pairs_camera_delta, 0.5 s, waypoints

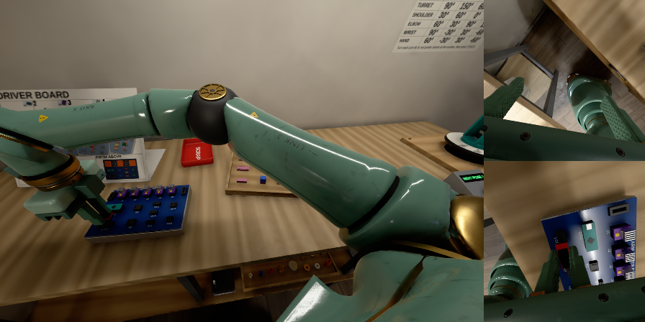R -323 124 370, 2 77 64, -9 -64 77, 15. L -490 159 84, 0 77 64, 79 -39 47, 110. Base. Head -38 40. Camera 412, 0 -77 -64

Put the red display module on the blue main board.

R: position x=-10 y=+10 z=+6 rotation rx=+0.2 ry=-0.4 rz=+0.4 grip=-15 | L: position x=+1 y=+0 z=+0 | base forward=+0 left=+0 turn_left=+0.0
